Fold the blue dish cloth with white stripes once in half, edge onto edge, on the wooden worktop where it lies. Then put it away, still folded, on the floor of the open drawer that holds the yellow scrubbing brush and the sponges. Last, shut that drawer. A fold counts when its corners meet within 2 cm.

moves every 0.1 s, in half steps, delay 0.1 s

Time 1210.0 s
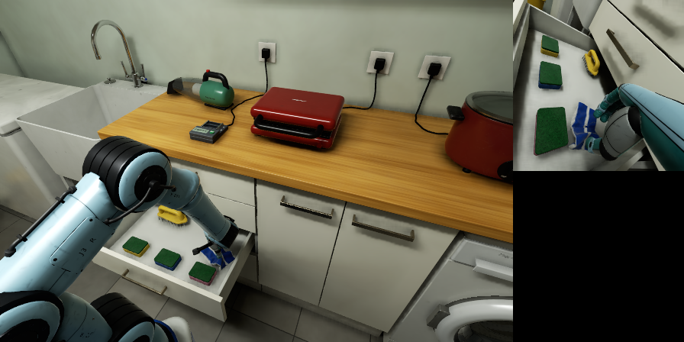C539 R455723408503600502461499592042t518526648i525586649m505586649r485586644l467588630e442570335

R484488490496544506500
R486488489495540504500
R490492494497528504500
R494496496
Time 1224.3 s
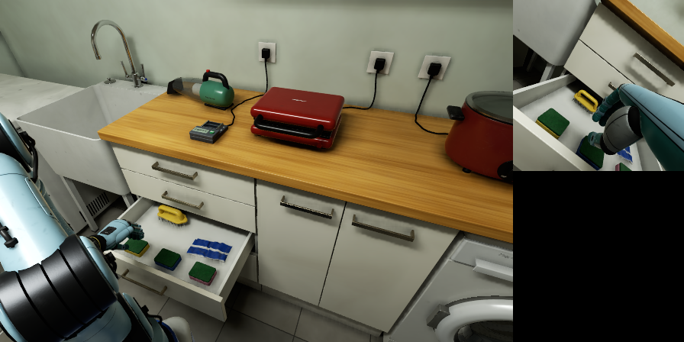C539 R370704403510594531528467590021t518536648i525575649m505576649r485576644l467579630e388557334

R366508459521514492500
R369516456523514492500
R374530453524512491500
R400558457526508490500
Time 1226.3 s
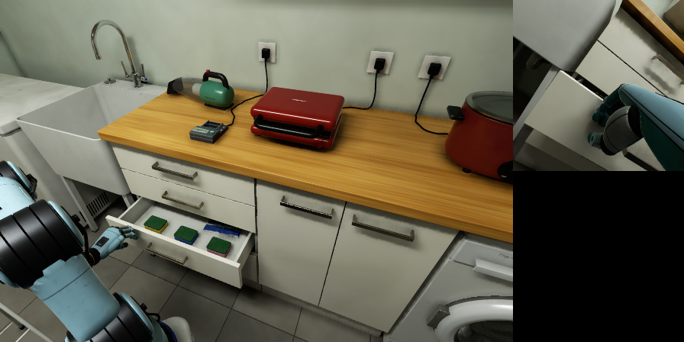C539 R358733434523582552532443575021t518536648i525575649m505574648r485576644l467579630e359598362

R549496609m499509503
R546496602
R540496589e548510546
R534498577
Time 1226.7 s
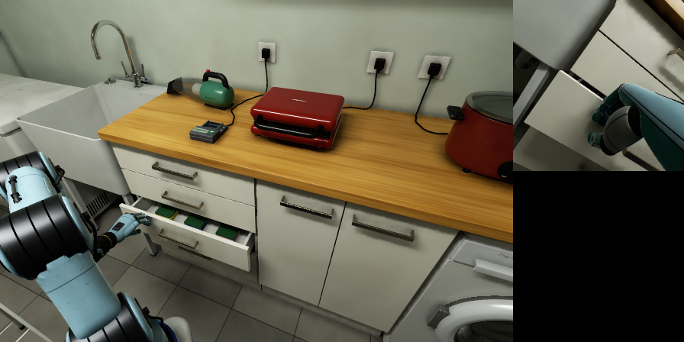C539 R366732451523582552532443575023t518536648i525575649m504577650r485576644l467579630e367599372

R530498568m500506501
R528498560
R526498554m500505501
R520498542
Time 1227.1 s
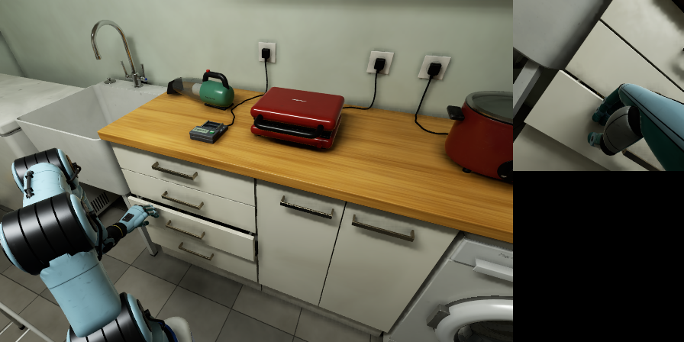C539 R370732461523582553532443575023t518536648i525575649m505577650r485576644l467579630e372600377

Rm500504501
hold
Rm500499500
Rm500495499
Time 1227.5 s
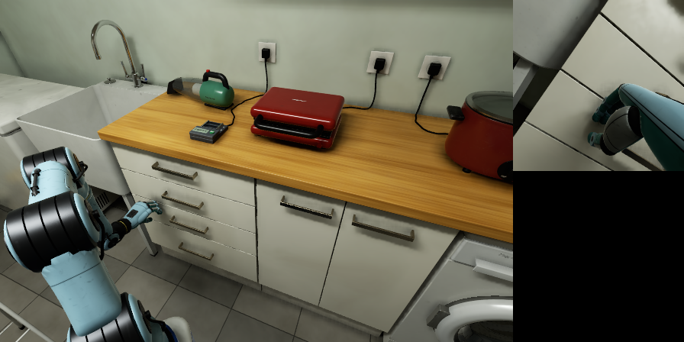C539 R372732464523582553532443575024t518536648i525575649m505581650r485576644l467579630e374601379

hold
hold
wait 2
R497500499
hold
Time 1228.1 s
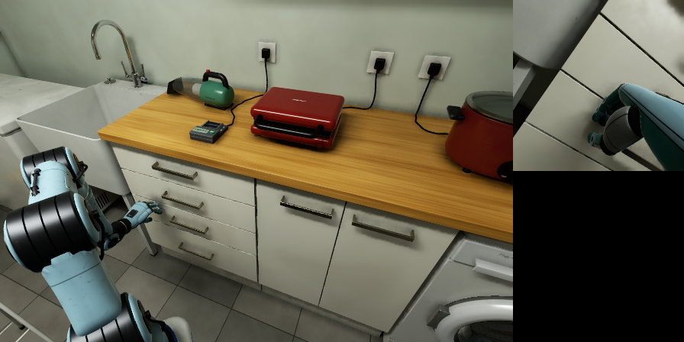C539 R372732464523582553532443575022t518536648i525575649m505576650r485576644l467579630e374601379

hold
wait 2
R503498505
R504498509
R506500513
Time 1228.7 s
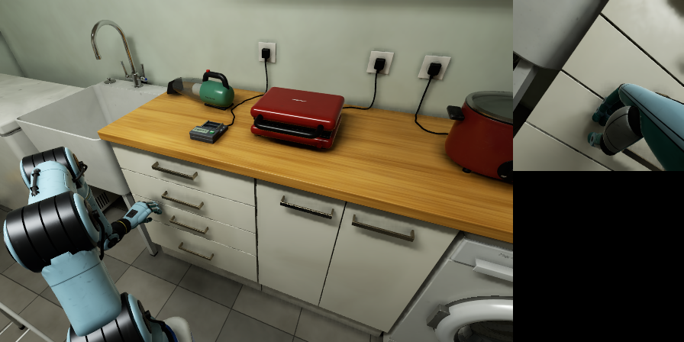C539 R372732465523582553532443575022t518536648i525575649m505576650r485576644l467579630e374601379

R506500513
R506500513
R506498513
R507500514m500501500
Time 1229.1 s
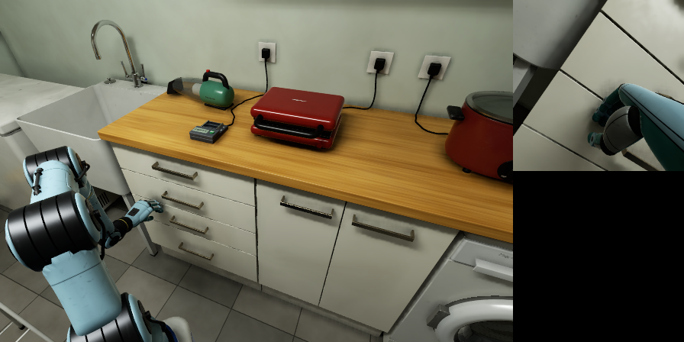C539 R372732467523582553532442575021t518536648i525575649m505573649r485576644l467579630e374601380

R508500516
R500500500
Rm500509503
Rm500511504
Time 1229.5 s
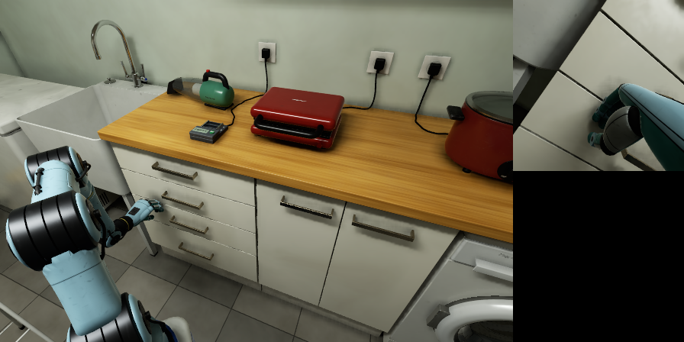C539 R373732467523582553532442575020t518536648i525575649m505571648r485576644l467579630e374601380

R500500500m500509503
Rm500509503
Rm500509503
Rm499509502l500499500
R494496487t500497500i500503500m499513502r500504500l500503500
R483492464t500493500i500507500m499518502r500507500l500506500
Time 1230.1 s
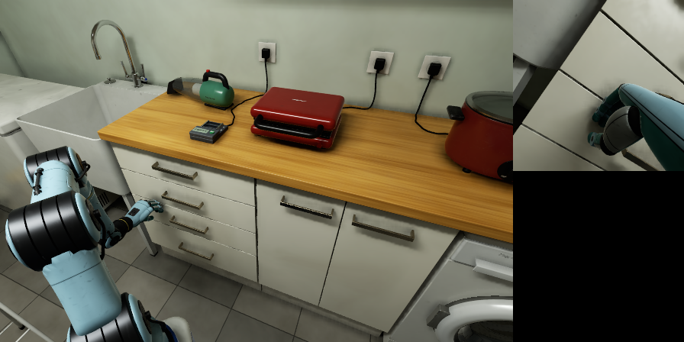C539 R373732466523582553532442575021t518536648i525575649m505574649r485576644l467579630e374601380

R472480436t500492500i500508500m500520501r500508500l500508500
R463468416i500506500m500507499
R462456410m500496499
R464450413m500492499
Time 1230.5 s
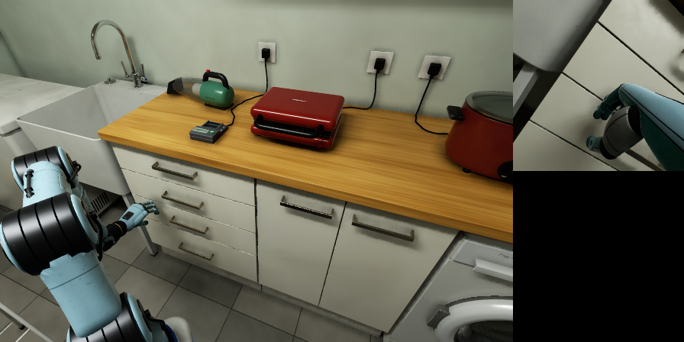C539 R368729456522582553532442575043t518528648i525584649m504592650r485585644l467587630e370595372

R470454426
R475460441
R483472459
hold
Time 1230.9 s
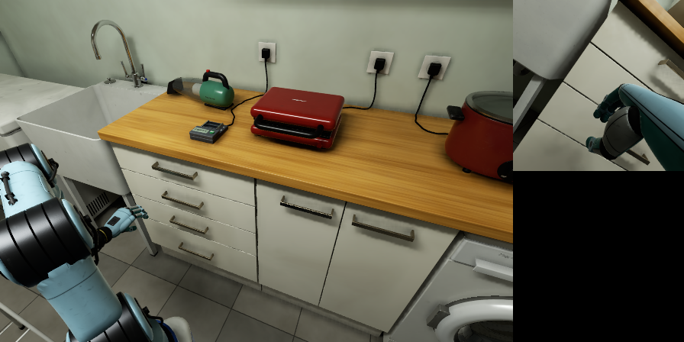C539 R363721444522582553532442575040t518527648i525585649m504585649r485585644l467587630e367588363

hold
hold
hold
R500500500
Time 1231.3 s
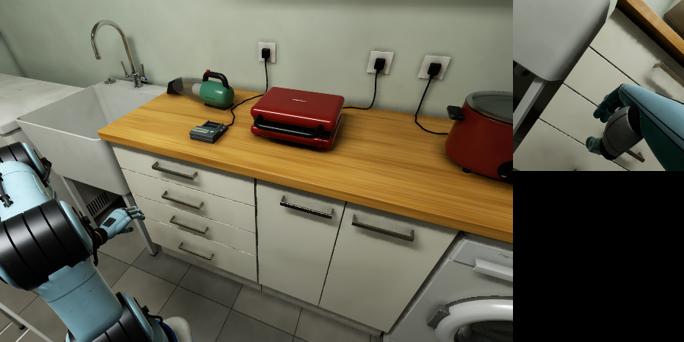C539 R362720442523582553532442575040t518527648i525585649m504585649r485585644l467587630e367587362

hold
hold
hold
hold
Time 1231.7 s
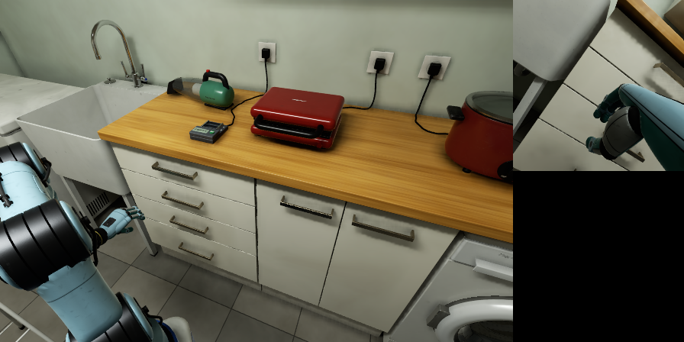C539 R362720442523582553532443575040t518527648i525585649m504585649r485585644l467587630e367587362

hold
hold
hold
hold
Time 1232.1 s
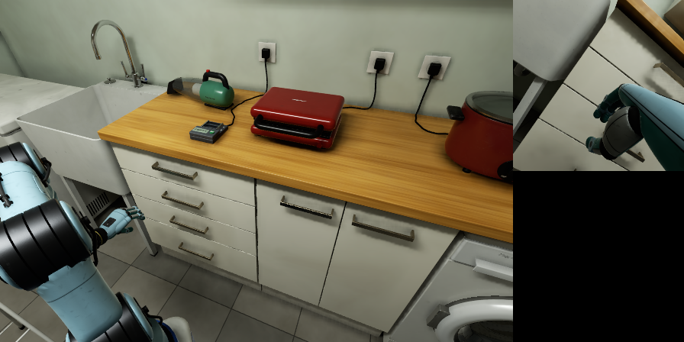C539 R362720442523582553532443575040t518527648i525585649m504585649r485585644l467587630e367587362

done
